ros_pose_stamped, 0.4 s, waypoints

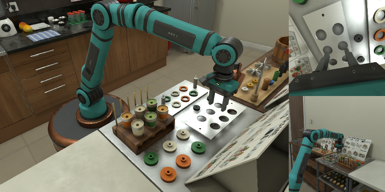R 882 -58 68, 0 0 -100, -93 37 0, 48. Camera 997 -751 570, -46 69 -56, 85 52 -5
pose: {position: {x: 0.8823, y: -0.0585, z: 0.0679}, orientation: {x: 0.560, y: -0.828, z: 0.000, w: 0.002}}
gripper: {position: 0.0483}

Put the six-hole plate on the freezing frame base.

pose: {position: {x: 0.8896, y: -0.0620, z: 0.0566}, orientation: {x: 0.594, y: -0.804, z: 0.002, w: 0.001}}
gripper: {position: 0.0513}
